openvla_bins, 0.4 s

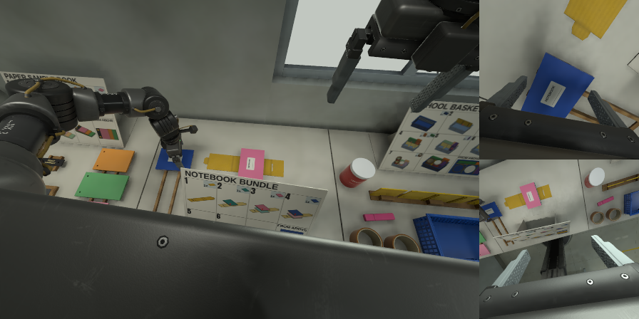R 198 -90 286, 0 47 88, 99 13 -7, 110. L -248 -21 832, 0 47 88, 17 87 -47, 110. Base. Head 9 62. Camera 783, 0 -47 -88

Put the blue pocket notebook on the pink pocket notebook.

128 128 128 128 128 128 255 108 133 134 129 143 155 255 128 128 128 128 128
